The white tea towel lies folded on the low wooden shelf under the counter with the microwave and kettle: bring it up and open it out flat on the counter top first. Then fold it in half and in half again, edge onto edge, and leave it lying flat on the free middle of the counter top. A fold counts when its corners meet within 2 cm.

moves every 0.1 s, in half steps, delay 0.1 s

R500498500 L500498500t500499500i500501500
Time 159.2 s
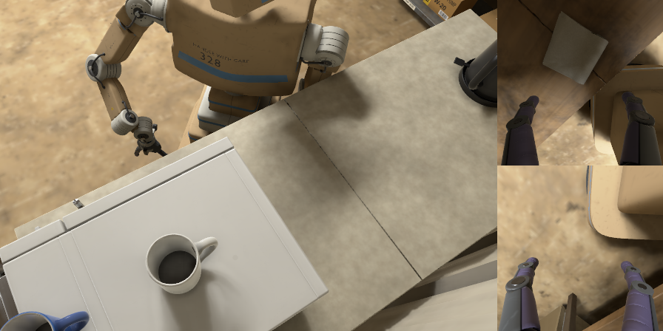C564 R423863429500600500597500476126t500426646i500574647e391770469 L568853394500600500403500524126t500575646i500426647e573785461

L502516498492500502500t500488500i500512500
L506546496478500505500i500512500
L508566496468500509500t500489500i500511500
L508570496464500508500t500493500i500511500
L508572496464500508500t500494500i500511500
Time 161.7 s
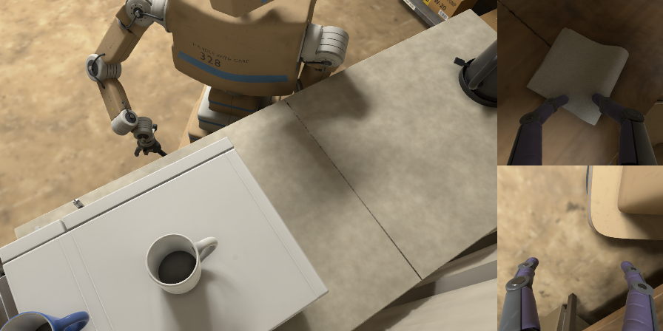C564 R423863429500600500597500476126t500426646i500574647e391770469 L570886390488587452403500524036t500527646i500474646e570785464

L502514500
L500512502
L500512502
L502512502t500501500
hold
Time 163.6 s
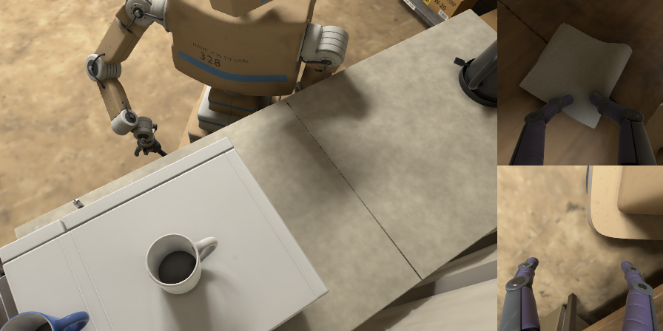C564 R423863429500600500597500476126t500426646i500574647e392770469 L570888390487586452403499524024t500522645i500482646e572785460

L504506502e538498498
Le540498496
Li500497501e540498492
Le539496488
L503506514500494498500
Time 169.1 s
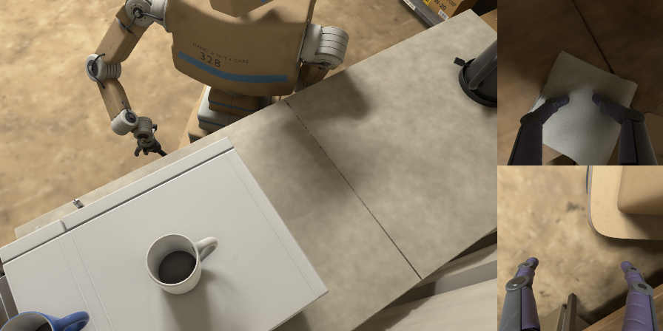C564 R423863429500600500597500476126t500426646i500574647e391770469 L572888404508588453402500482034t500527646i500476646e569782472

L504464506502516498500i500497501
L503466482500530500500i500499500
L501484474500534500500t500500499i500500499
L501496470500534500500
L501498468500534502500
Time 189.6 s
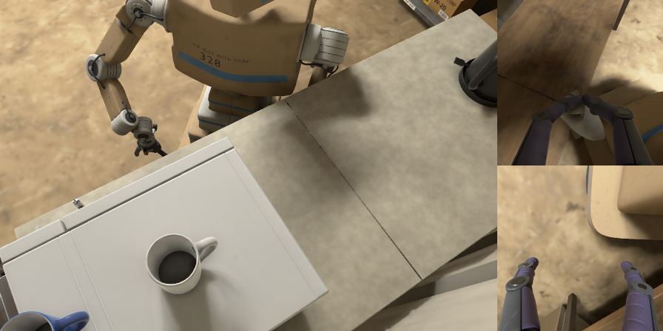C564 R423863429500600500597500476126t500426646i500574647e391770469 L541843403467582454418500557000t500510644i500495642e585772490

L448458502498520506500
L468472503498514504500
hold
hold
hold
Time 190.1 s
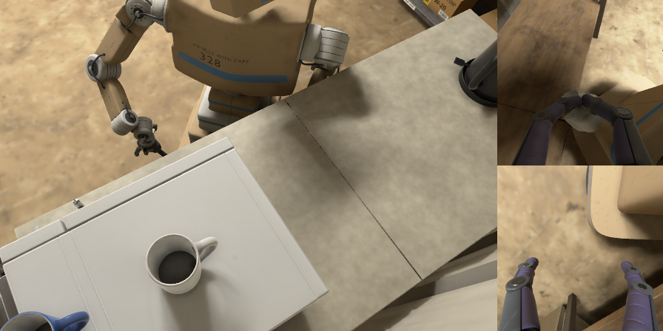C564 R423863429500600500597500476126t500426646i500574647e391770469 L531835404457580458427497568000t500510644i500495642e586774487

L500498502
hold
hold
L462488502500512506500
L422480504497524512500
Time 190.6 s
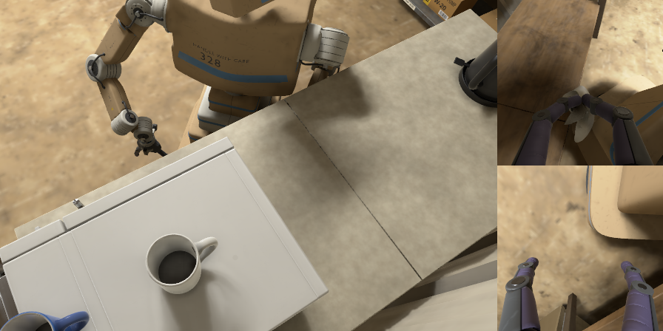C564 R423863429500600500597500476126t500426646i500574647e391770469 L531835404457580458427497569000t500510644i500495642e586774487

L404476508497530516500
L405476510497530516500
L416478508493528518500
L428482507491522520500
L436484507489518520500
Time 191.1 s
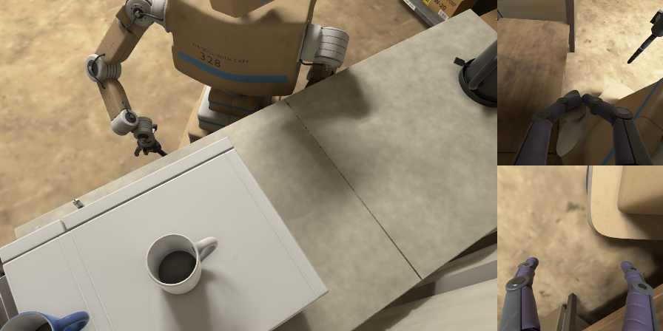C564 R423863429500600500597500476126t500426646i500574647e391770469 L510830406441574467444492583000t500510644i500495642e583780478

L438484507489518520500
L438484505489518522500
L442486505491518520500
L466490504493510512500
L488494501
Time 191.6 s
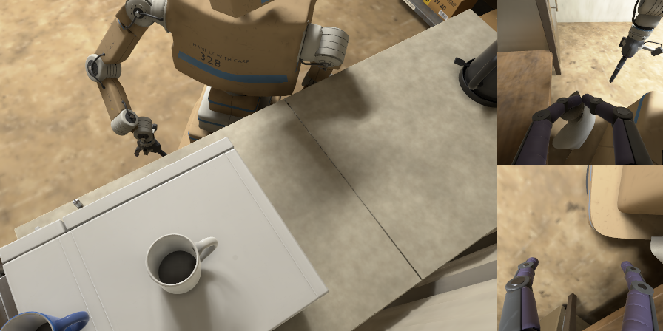C564 R423863429500600500597500476126t500426646i500574647e391770469 L490826407422557473463492592000t500510644i500495642e579782472

hold
hold
hold
hold
hold
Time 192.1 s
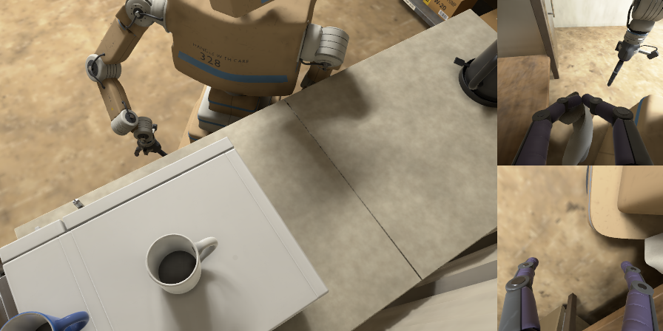C564 R423863429500600500597500476126t500426646i500574647e391770469 L488825408421555474464492593000t500510644i500495642e578783471

hold
hold
hold
hold
hold
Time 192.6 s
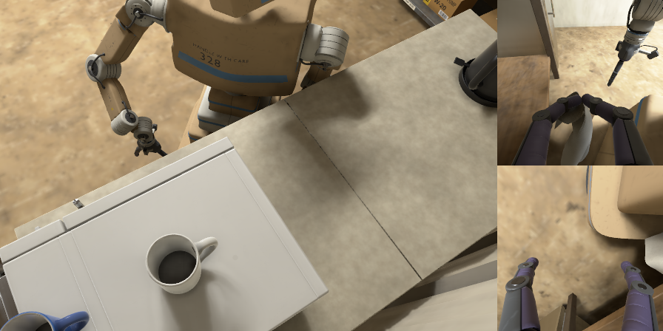C564 R423863429500600500597500476126t500426646i500574647e391770469 L488825408421555474464493593000t500510644i500495642e578783471

hold
hold
hold
hold
hold
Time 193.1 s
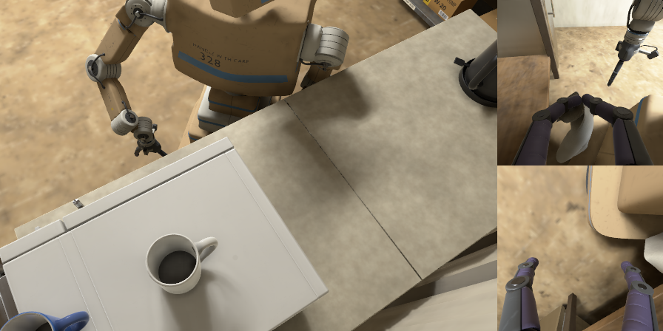C564 R423863429500600500597500476126t500426646i500574647e391770469 L488825408421555474464493593000t500510644i500495642e578783471

hold
hold
hold
hold
hold
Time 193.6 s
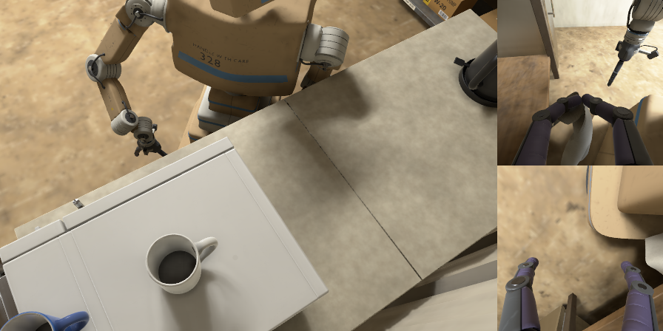C564 R423863429500600500597500476126t500426646i500574647e391770469 L488825408421555474464493593000t500510644i500495642e578783471

hold
hold
hold
hold
hold
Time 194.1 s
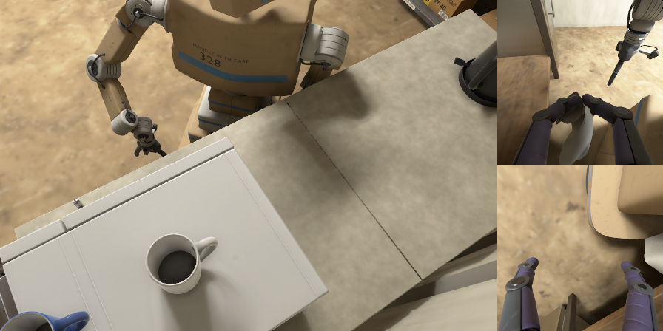C564 R423863429500600500597500476126t500426646i500574647e391770469 L488825408421555474464493593000t500510644i500495642e578783471

hold
hold
hold
hold
hold
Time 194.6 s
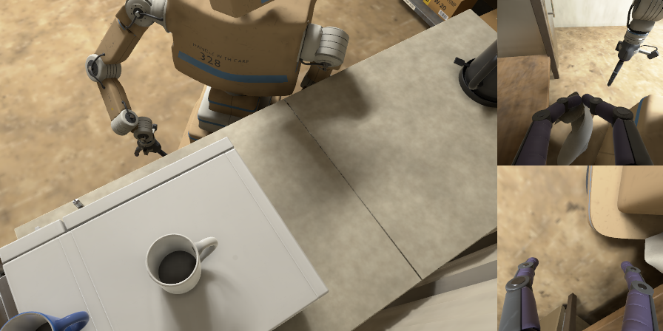C564 R423863429500600500597500476126t500426646i500574647e391770469 L488825408421555474464493593000t500510644i500495642e578783471

hold
hold
hold
hold
hold
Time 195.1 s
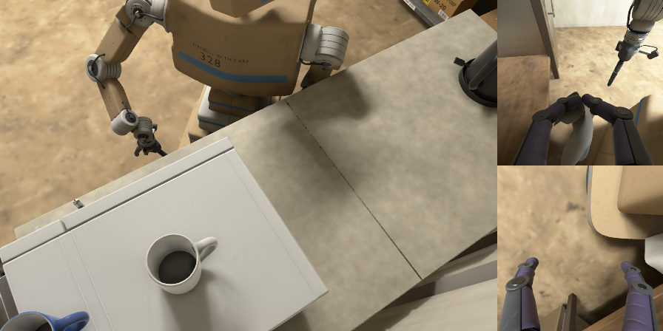C564 R423863429500600500597500476126t500426646i500574647e391770469 L488825408421555474464493593000t500510644i500495642e578783471

hold
hold
hold
hold
hold
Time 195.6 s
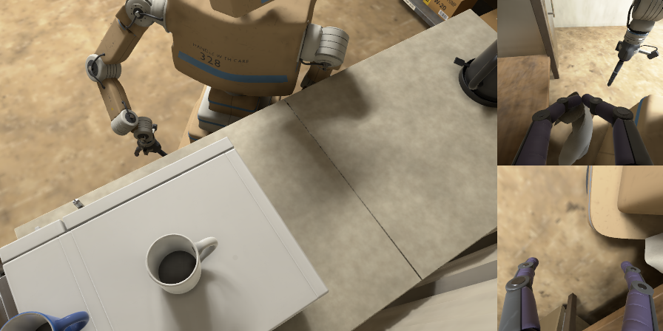C564 R423863429500600500597500476126t500426646i500574647e391770469 L488825408421555474464493593000t500510644i500495642e578783471

hold
hold
hold
hold
hold
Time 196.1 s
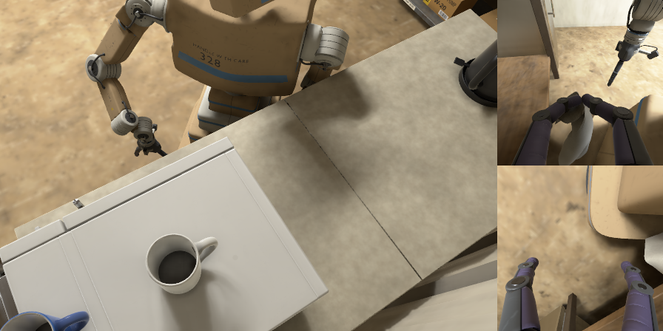C564 R423863429500600500597500476126t500426646i500574647e391770469 L488825408421555474464493593000t500510644i500495642e578783471

hold
hold
hold
hold
hold
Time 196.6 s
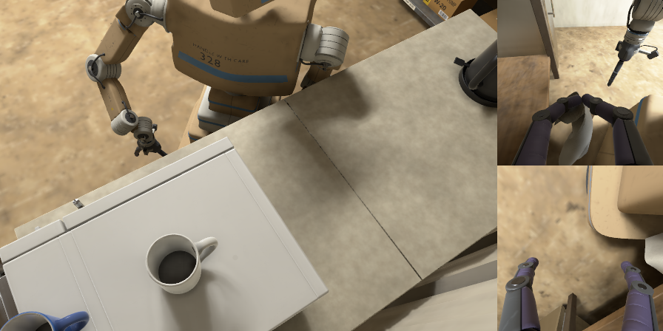C564 R423863429500600500597500476126t500426646i500574647e391770469 L488825408421555474464493593000t500510644i500495642e578783471

hold
hold
hold
hold
hold
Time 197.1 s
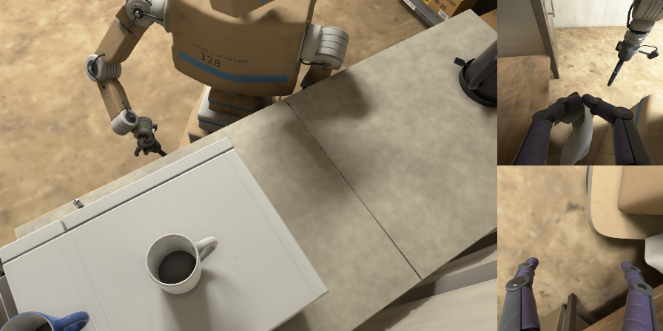C564 R423863429500600500597500476126t500426646i500574647e391770469 L488825408421555474464493593000t500510644i500495642e578783471

hold
hold
hold
hold
hold
hold
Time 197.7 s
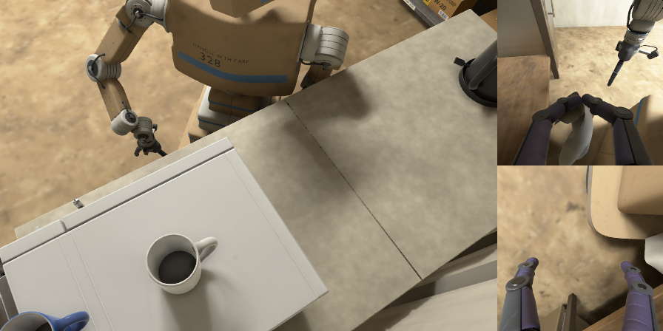C564 R423863429500600500597500476126t500426646i500574647e391770469 L488825408421555474464493593000t500510644i500495642e578783471

hold
L500498510504492504500
L497500518508484506500
L497500520510478506500
L499500520510478506500
